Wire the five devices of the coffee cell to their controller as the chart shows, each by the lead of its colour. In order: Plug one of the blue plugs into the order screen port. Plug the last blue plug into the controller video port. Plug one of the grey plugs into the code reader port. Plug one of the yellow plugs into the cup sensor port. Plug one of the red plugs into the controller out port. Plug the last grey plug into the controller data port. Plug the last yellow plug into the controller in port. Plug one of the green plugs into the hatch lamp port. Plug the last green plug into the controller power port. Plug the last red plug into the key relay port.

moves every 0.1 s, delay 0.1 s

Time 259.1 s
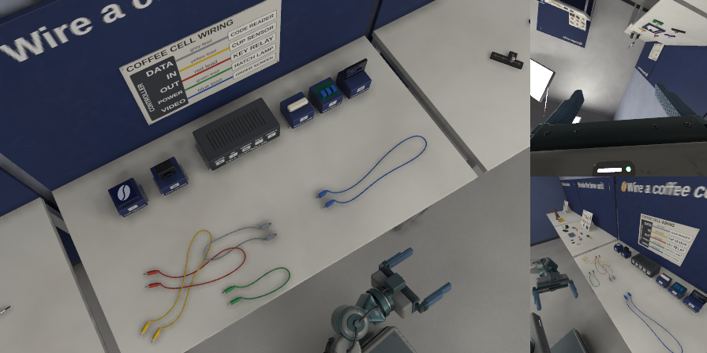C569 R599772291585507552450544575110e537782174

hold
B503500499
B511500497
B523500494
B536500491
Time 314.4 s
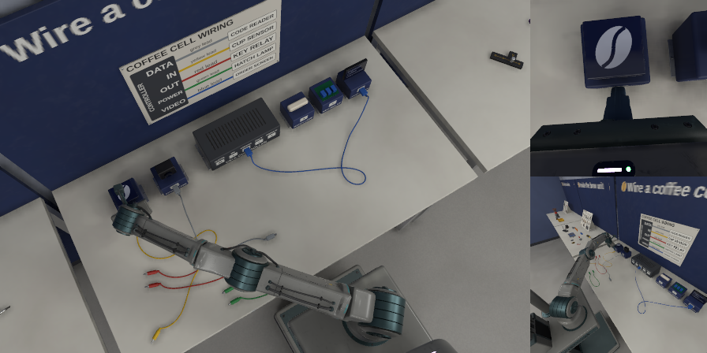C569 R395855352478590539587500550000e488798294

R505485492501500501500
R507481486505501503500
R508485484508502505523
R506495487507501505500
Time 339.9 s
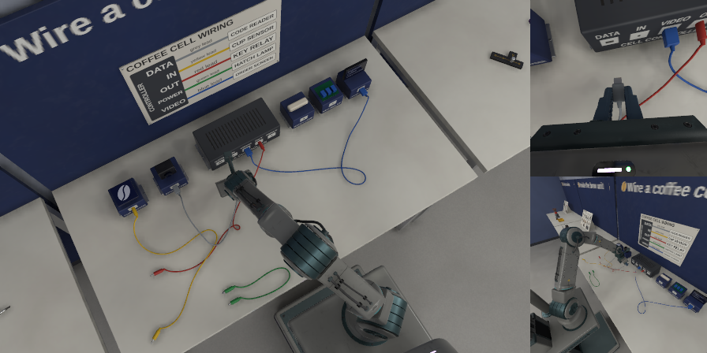C569 R472853378480590538587499548017e525745299

R491510513500495500500
R495506507
R499502503
hold
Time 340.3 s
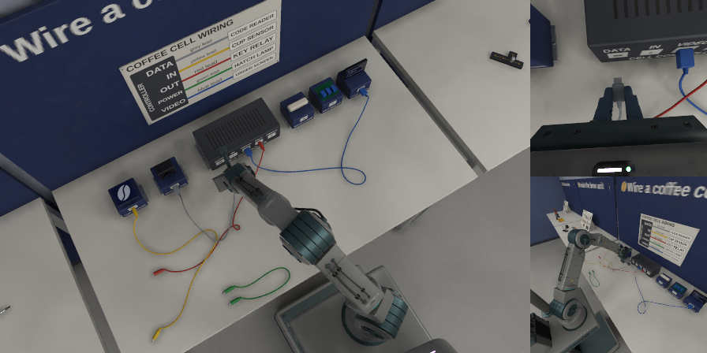C569 R470855381479590537586499550017e524747303

hold
R497502507501501502500
R494502514503501503500
R493502517
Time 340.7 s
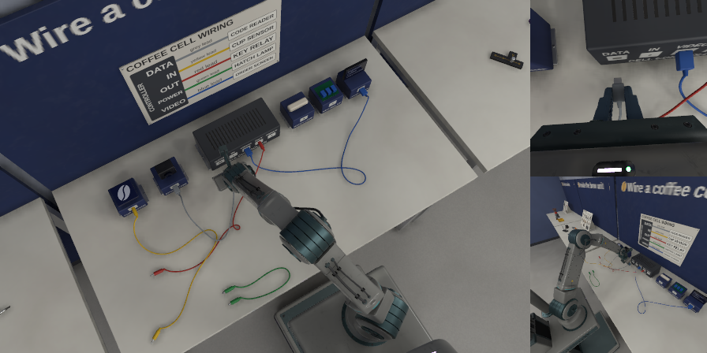C569 R468856384477589540587500550017e523749305

R492500513
R494500510
R496500507
R497499505501500501500
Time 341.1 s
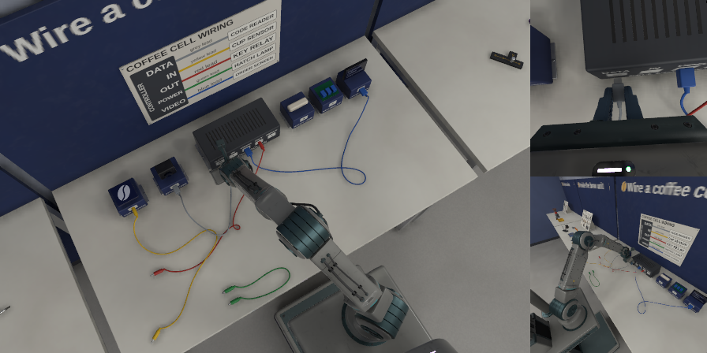C569 R466856388477589540587500550017e522751308

R497499505
R497501506501500501500
R496501507502500501500
R495501509503500501500
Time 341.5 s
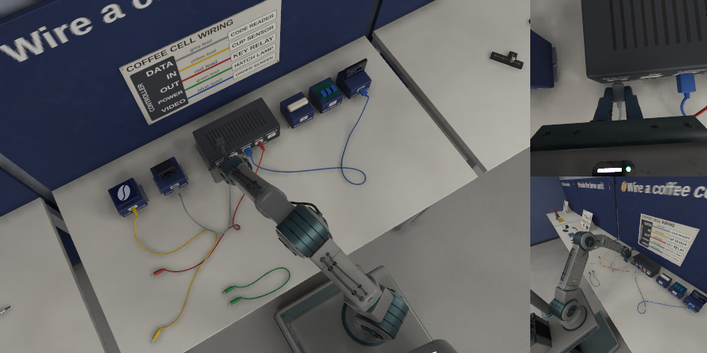C569 R465855389476588541587500550017e522752308

R494501510
R494501510502500502500
R494501509
hold
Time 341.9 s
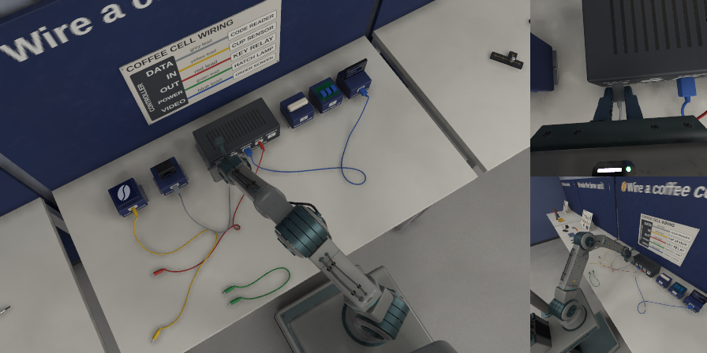C569 R465855390476588542587500550017e521753309

hold
hold
R496501506501500501500
R498500503500500500500
R500500500500500500500
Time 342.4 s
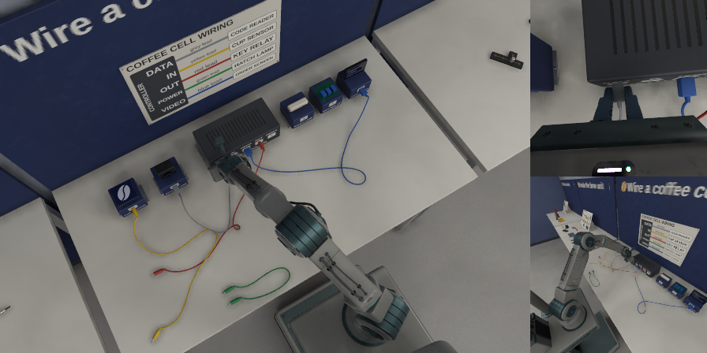C569 R465855390477588541587500550017e521753309

R501501499500500500500
R502501498
hold
hold
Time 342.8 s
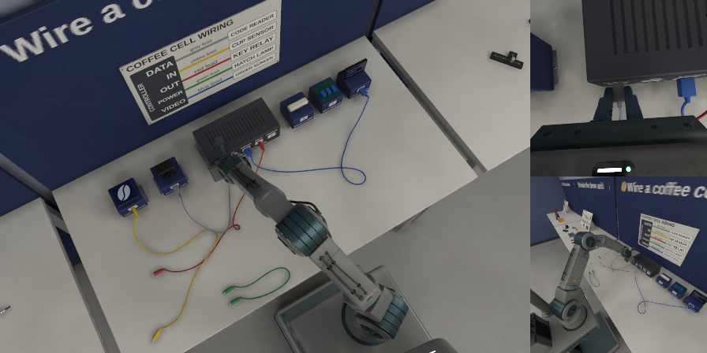C569 R465855390476588541587500550017e522752309

R502500499499501499512
hold
R501500499
hold
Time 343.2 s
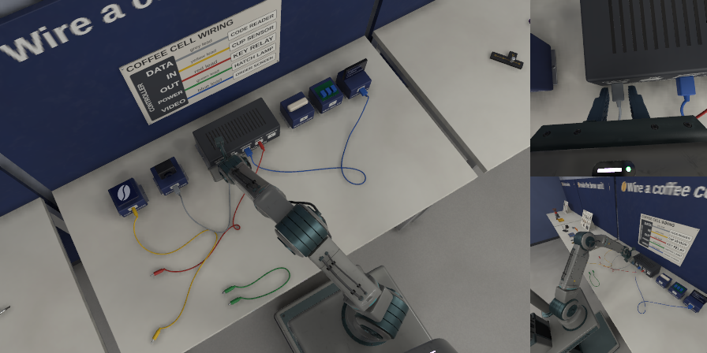C569 R465855390477588541587500549029e521752308

hold
hold
R503491493
R504483483500498500500
R500478470500492501500
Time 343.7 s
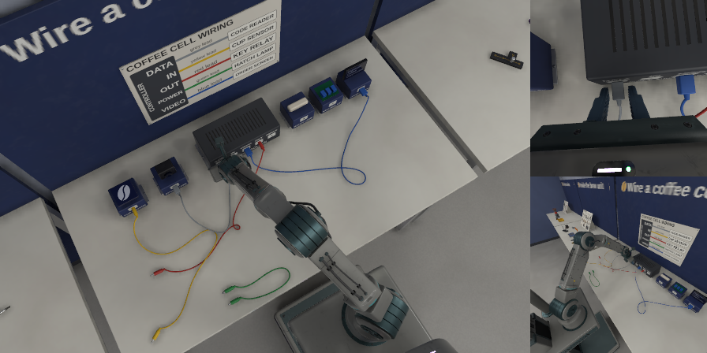C569 R466853388477589540587500550029e523749306

R494481460500486500494
R488486451500479500500
R482490444501474500500
R480494443501472500500
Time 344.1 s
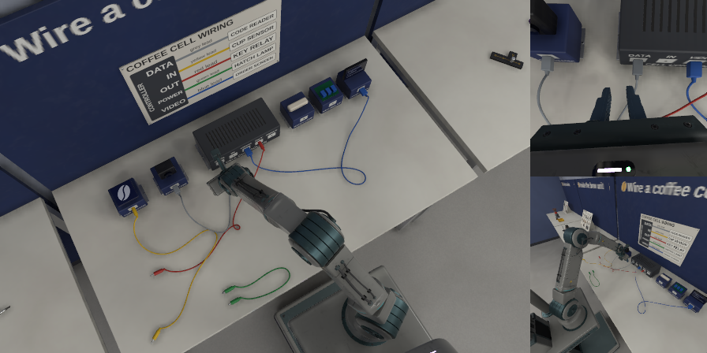C569 R461846367466588533569500572023e532740300

R477496443500472501500
R477498443499472501500
R478498443500472501500
R477498442500472500500
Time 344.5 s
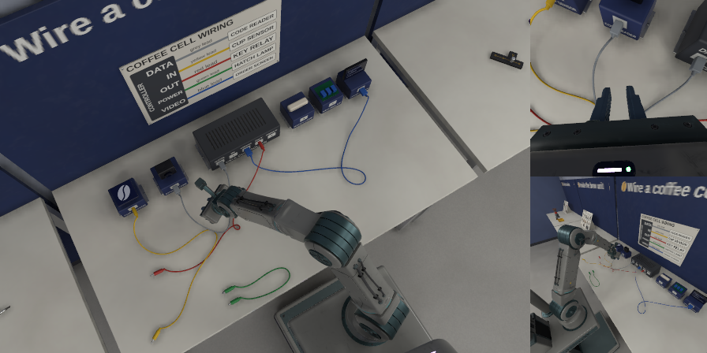C569 R453845346456588519540500592023e538737301

R477499442500472500500
R478499443499472501500
R479499443499472501500
R479499443500472501500
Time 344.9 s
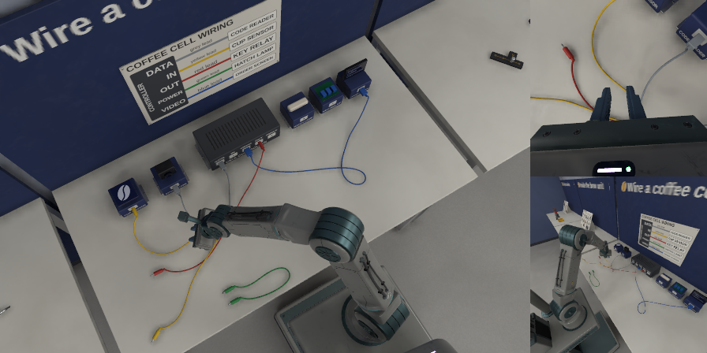C569 R443844322451587500500500600023e538739304

R479499442500471501500
R479499442499471501500
R480499443499472500500
R480501442499472500500
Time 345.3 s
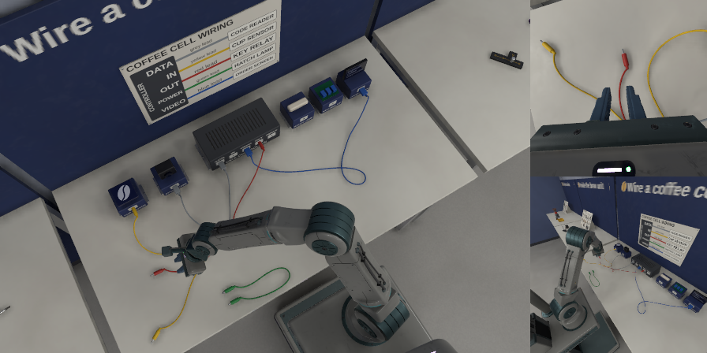C569 R434844298455587480460500592023e533744308

R481501442499472501500
R481504443499472501500e470522500
R482507445500473501500
R484510452500476500500
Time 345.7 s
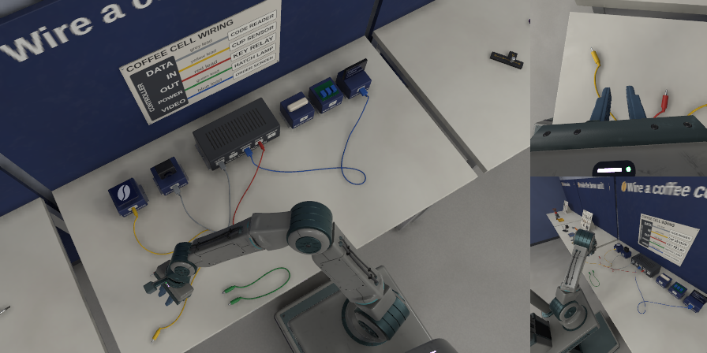C569 R426845274466586463427500568023e520753308

R488512463499481500500
R492512475499488501500
R495510483499494501500
R497505491
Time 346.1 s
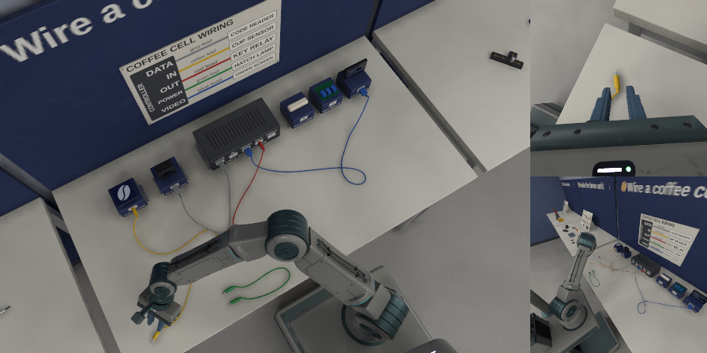C569 R421850259476586455412500548023e512761307

R499501498500500500500
R500500500
hold
R500502499
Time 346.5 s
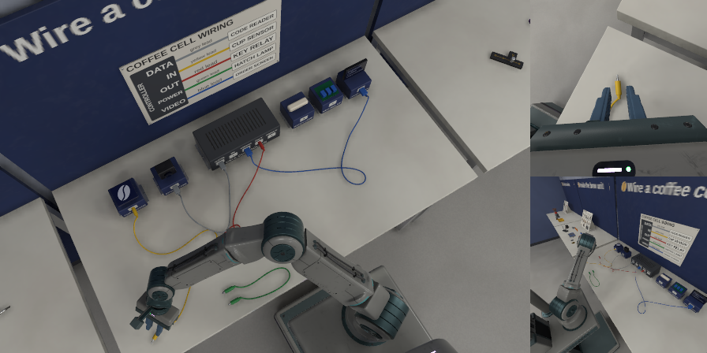C569 R421850259476586455412500548023e511761306

R499512496500499500500
R498523492500498500500
R498526493
R499522498
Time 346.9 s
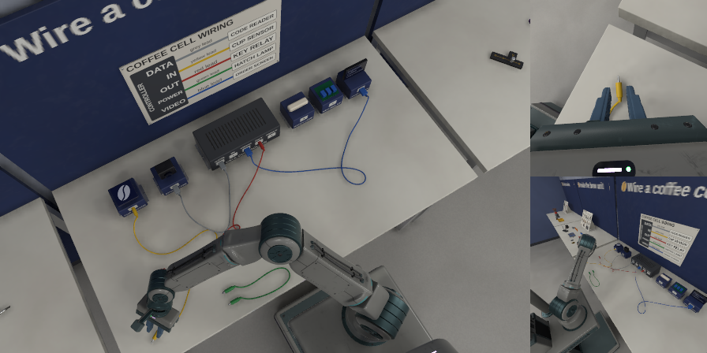C569 R420858256477586454411500546023e508765306

R501515501
R500510500
R500505500
R500502500
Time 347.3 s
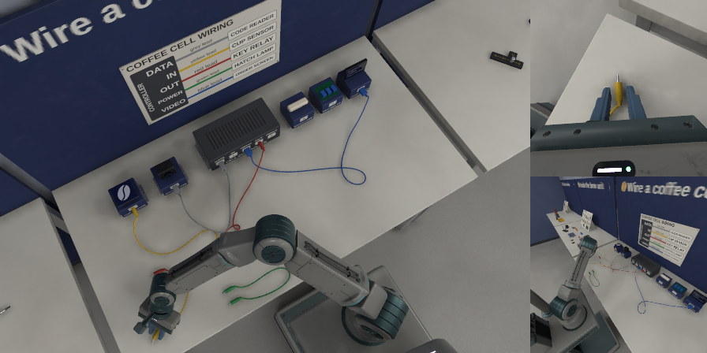C569 R420863256476586454411500546023e506768307

hold
R501500500500500500477
hold
hold
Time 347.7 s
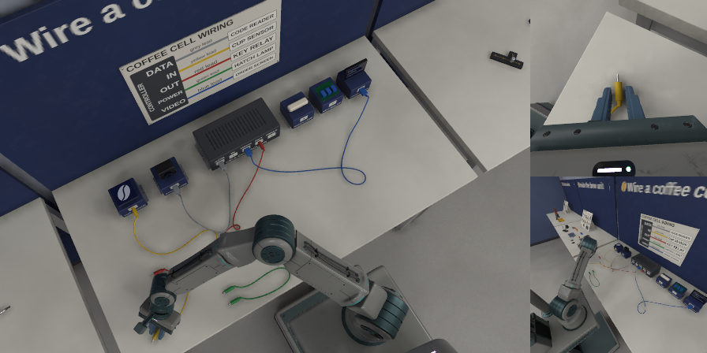C569 R420863256476586454411500546011e506768307

hold
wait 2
R501488502500502500500
R503476506500505500500
R508466516500512500500
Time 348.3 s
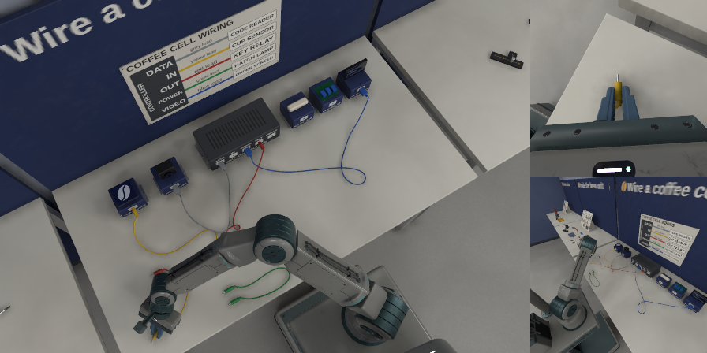C569 R421857258474586456414500551010e509764306

R513466526500518500500
R518471538500522500500
R523478546500524500500
R526487552500525500500
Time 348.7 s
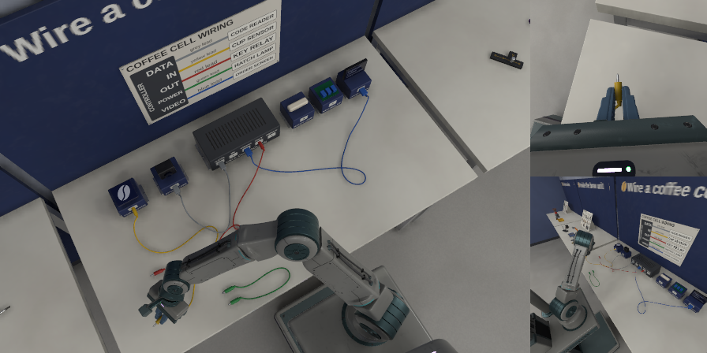C569 R428846272463586465431500573010e523749306

R528493553500525500500
R528498553500525499500
R528501554500525499500
R528501554500525500500
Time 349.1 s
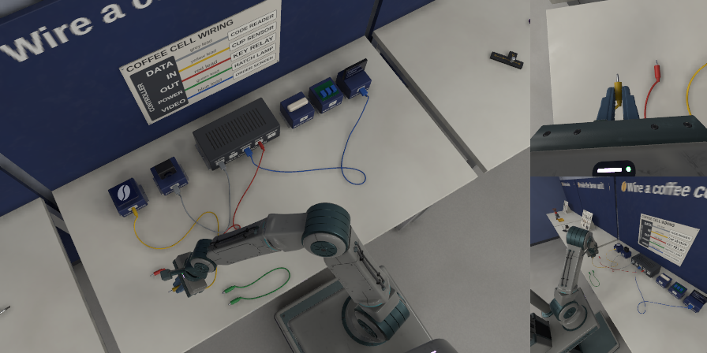C569 R441845297452586483466500594010e537740306

R529501554500525500500
R529501554500526500500
R529501554500526499500
R529501554501525499500
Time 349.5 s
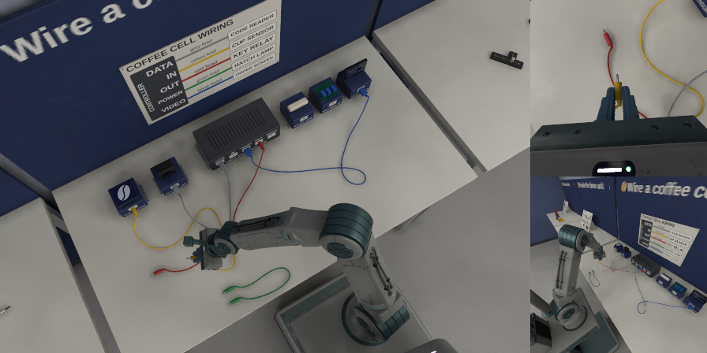C569 R452845316449586499498501600010e545735303

R530501554501525500500
R530501554500525500500
R531501554500526500500
R531501554500526500500
